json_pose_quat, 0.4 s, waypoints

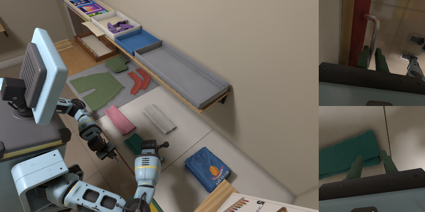R 504 -324 833, 21 0 -98, 0 -100 0, 46. L 346 -79 693, 30 -14 -94, -95 0 -31, 18. Base. Camera 201 -669 1831, 44 49 -75, 77 -64 3
{"right": {"position": [0.504, -0.324, 0.833], "rotation": [0.002, -0.995, 0.003, -0.104], "gripper": 0.046}, "left": {"position": [0.346, -0.079, 0.693], "rotation": [0.062, -0.691, 0.703, -0.158], "gripper": 0.018}, "base": [0.000, 0.000, 0.000]}

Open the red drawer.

{"right": {"position": [0.503, -0.324, 0.834]}, "left": {"position": [0.331, -0.080, 0.692], "rotation": [0.054, -0.694, 0.703, -0.149], "gripper": 0.017}}
